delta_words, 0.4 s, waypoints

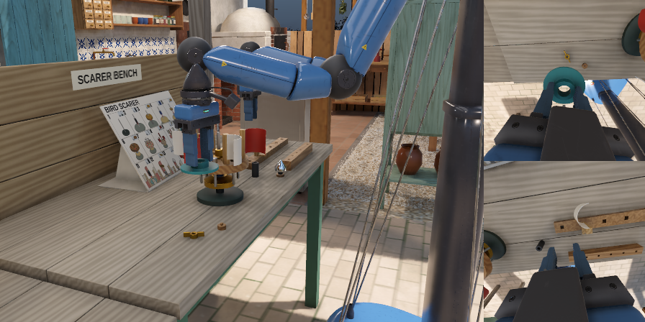R 28 276 1552, 0 100 -1, 36 1 93, 34. L -99 259 941, 0 100 0, 60 0 80, 40. Base. Camera 464, 0 27 96, 100 2 0

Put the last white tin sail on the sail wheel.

R right 31 down 30 away 55 cw 3 L right 0 close 10 B500500500
